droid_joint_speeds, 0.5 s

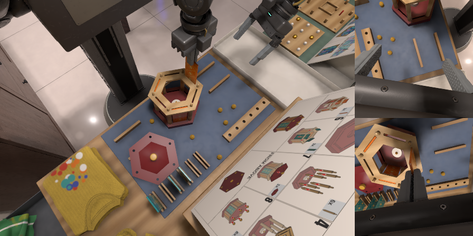R joints 132 -15 -119 97 -44 35 27, 425 81 254, 0 0 -100, 1 100 0, 3. L joints 108 51 -107 102 -62 37 31, 493 252 230, -15 -54 -83, -88 45 -13, 110. Torso joints 727. Base. Camera 666 -186 703, -28 23 -93, 67 74 -1

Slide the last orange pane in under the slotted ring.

[-0.18, -0.03, -0.03, 0.01, -0.04, -0.18, -0.01, 1.00, 0.01, 0.00, 0.00, 0.00, 0.00, 0.00, 0.00, 0.00, -0.003, 0.000, 0.000, 0.000]
